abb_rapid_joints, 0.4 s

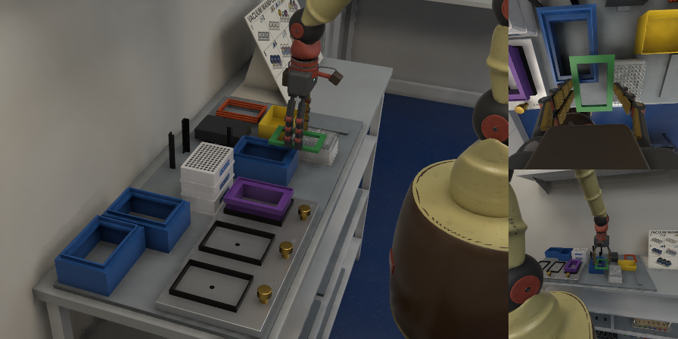R joints 34 5 35 103 -1 37 -19, 426 -272 979, 0 -1 -100, -25 -97 1, 85. Torso joints 262. Base. Camera 443 1133 1752, 5 -84 -53, -100 -8 3
MoveAbsJ [34.3,4.8,34.6,103.4,-0.8,36.8,-19.1], vmax, fine, tool0;
g_MoveTo 84.6;
Set_torso [261.8];
Set_base [0.0,0.0,0.0];

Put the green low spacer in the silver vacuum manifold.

MoveAbsJ [21.6,2.7,35.2,106.0,0.2,35.9,-7.3], vmax, fine, tool0;
g_MoveTo 78.2;
Set_base [0.0,0.1,0.0];
